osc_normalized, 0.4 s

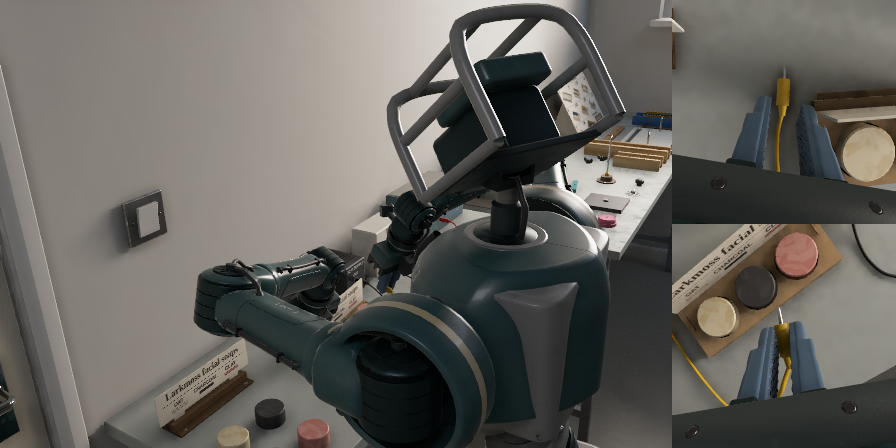R 383 -284 986, 40 -14 -91, -33 -94 0, 11. L 489 -125 906, 41 -8 -91, -19 -98 0, 23. Base. Camera -245 727 1604, 55 -75 -37, -81 -58 -4

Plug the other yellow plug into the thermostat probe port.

[0.000, 0.000, 0.000, 0.000, 0.000, 0.000, 1.00, 0.024, -0.006, -0.059, 0.000, 0.002, 0.075, 0.59, 0.000, 0.000, 0.000]
